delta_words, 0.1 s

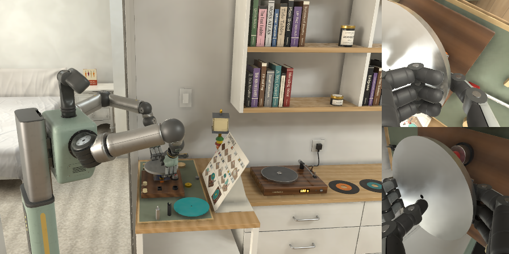R -120 836 1792, -27 81 52, 36 59 -72, 51, tips 0 -35 145, 23 33 147, 0 33 146, -23 33 146. L -183 855 1913, 16 94 -31, -43 35 84, 0, tips 0 0 146, 23 -11 108, 0 -11 108, -23 -11 108. Base. Camera 954, 1 32 95, 100 -2 0

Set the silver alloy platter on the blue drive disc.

R right 0 tipaway 0 close 3t500500500i500499500m500497500r500499499 L right 0 tipaway 0t500496498i500500501m500500501r500500501 B500500500
